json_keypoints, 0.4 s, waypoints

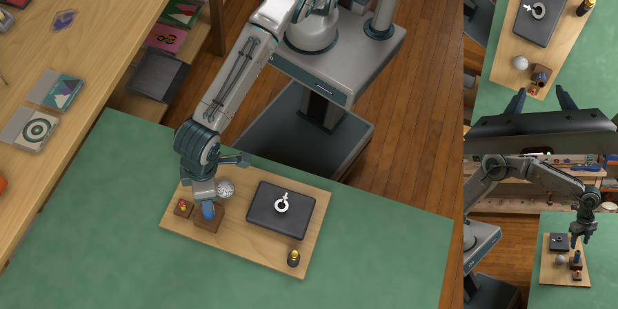R 673 130 168, 0 -1 -100, 68 73 -1, 61. Camera 980 495 1172, -36 -33 -87, -63 78 -3
{"arm": {"points": [673.6, 131.0, 288.2, 645.5, 100.7, 168.5, 700.8, 159.9, 167.9]}}

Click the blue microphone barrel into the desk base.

{"arm": {"points": [675.4, 129.9, 265.1, 647.8, 100.3, 145.1, 703.1, 159.5, 145.1]}}
